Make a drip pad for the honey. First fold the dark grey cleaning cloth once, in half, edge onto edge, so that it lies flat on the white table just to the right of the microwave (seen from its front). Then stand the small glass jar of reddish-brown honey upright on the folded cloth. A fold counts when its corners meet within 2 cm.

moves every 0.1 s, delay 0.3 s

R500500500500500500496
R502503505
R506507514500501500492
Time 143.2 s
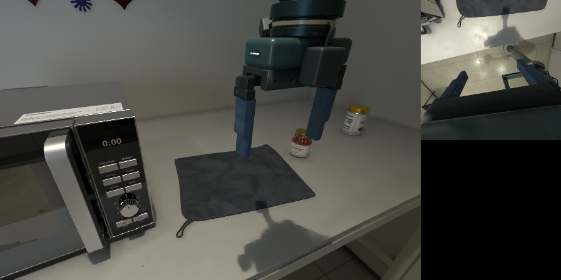C528 R525534312500600500592500539110

R510512522
R512515526500502500494
R513516529
R514517532500502500493
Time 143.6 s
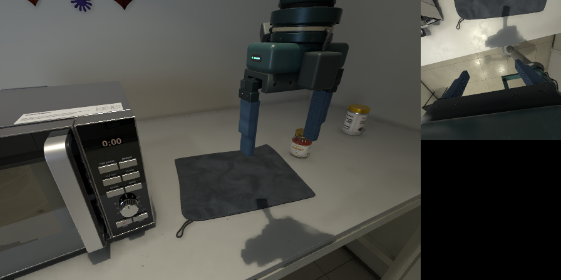C528 R526535314500600500592500539102

R515519535500502500500
R516521538500503500493
R517522541
R518523542500502500493
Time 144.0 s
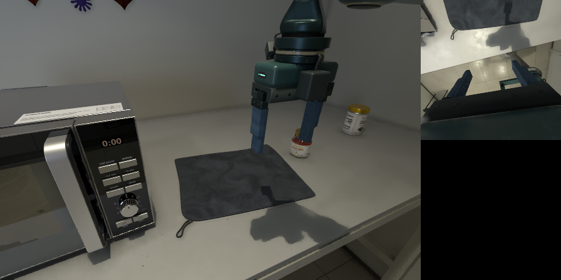C528 R532543327500600500593500536089

R519524543500503500500
R519524543500503500493
R519524543500503500500
R519524543501502500493
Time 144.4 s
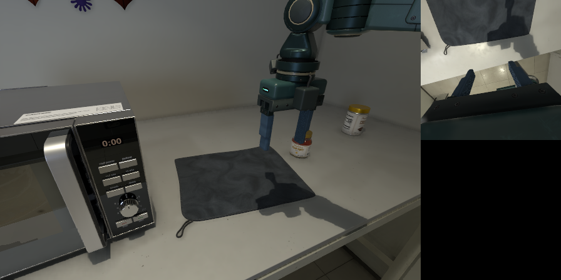C528 R539551343500600500594500534075

R519524543501502500500
R518523543501503500493
R518522542
R518522540500502500494
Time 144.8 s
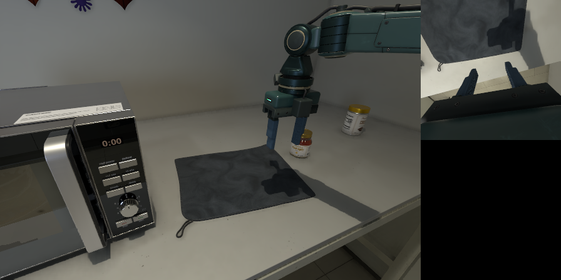C528 R546561361500600500595500530061

R517521539500502500500
R516520537500503500496
R515518534
R514517531501502500496
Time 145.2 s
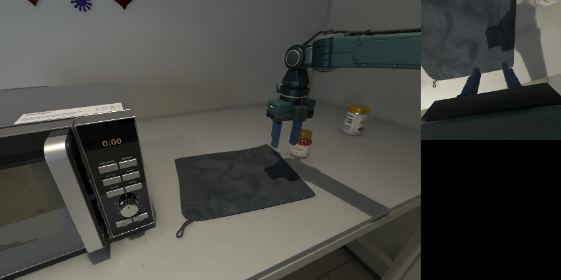C528 R553570377500600499596500527048

R512515527
R510514524500502500500
R506509517
R504505508
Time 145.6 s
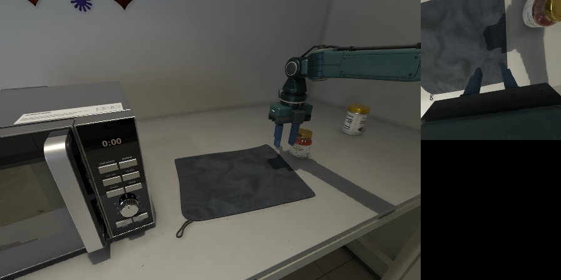C528 R559576389500600500597500525040

hold
R500500500
hold
R500501500
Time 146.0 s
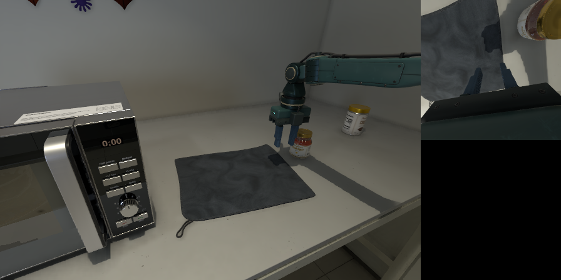C528 R562580396500600499597500523040

R500506501
R501512502
R502518503
R503521503500501500500
R503524503
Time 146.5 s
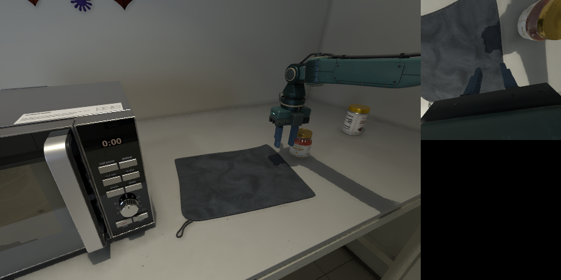C528 R562582396500600500597500523040

R503525503
R503524504
R503522504501501500500
R503520503
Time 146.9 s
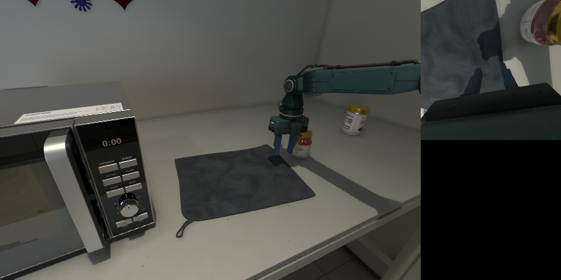C528 R563590397500600499598500522040

R502517502
R501511501
R500507500
R500505500
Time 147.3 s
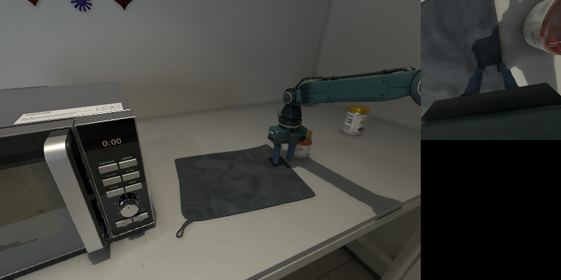C528 R564599399500600500598500521040

R500504501
R500503500
R500503500
hold
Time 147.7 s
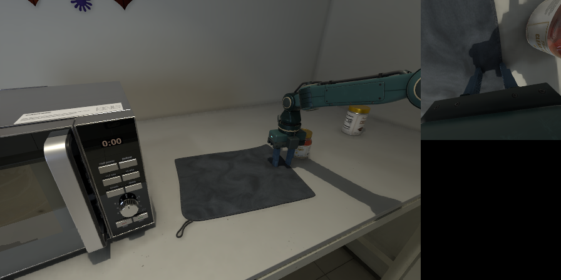C528 R564602399500600500598500521040

R500503500
hold
hold
R500503500499500500496
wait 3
R500503500500500500497
hold
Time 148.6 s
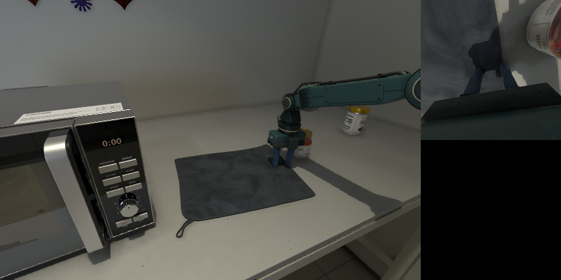C528 R564602399500600500598500521040

R500503500500500500496
hold
R500503499500500500497
hold
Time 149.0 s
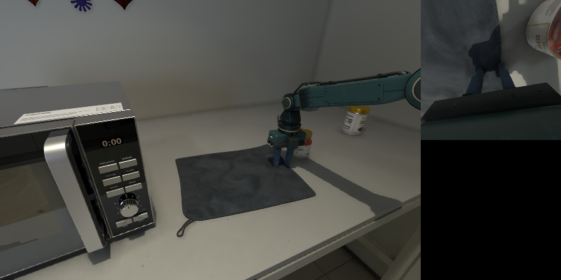C528 R564602399500600500598500521034

R500503499500500500496
hold
R500503499499500499497
hold
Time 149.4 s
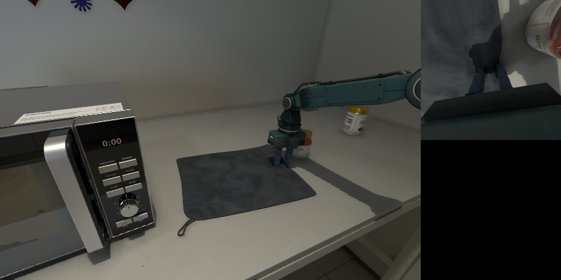C528 R564602399500600501598500521027

hold
hold
R500503500500500500496
hold
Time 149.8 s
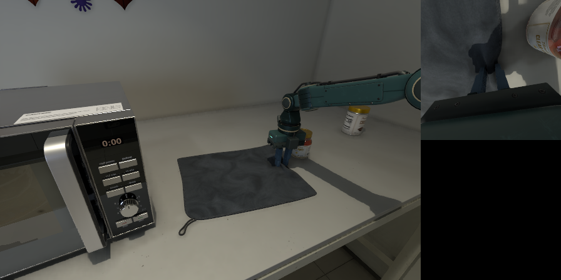C528 R564602399500600500598500521020

R500503500500500500497
hold
R500503499500500500497
R500503499500500500493
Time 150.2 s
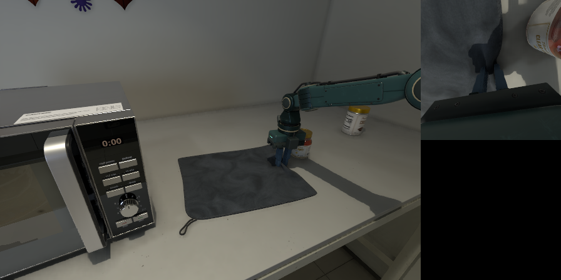C528 R564602399500600500598500521017

R500503499499500500497
hold
hold
hold
